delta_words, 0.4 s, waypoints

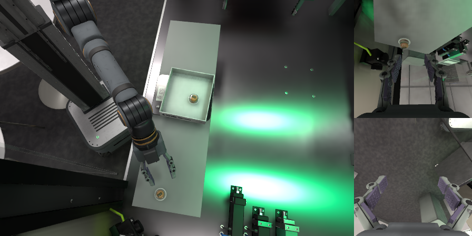R -774 543 -120, 0 100 0, 81 0 59, 106. L -67 624 42, 20 79 -57, 94 0 33, 52. Camera 717, -3 94 33, 100 3 0

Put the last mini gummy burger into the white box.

R right 0 L left 14 down 2 near 37 tipnear 1 cw 5 close 1
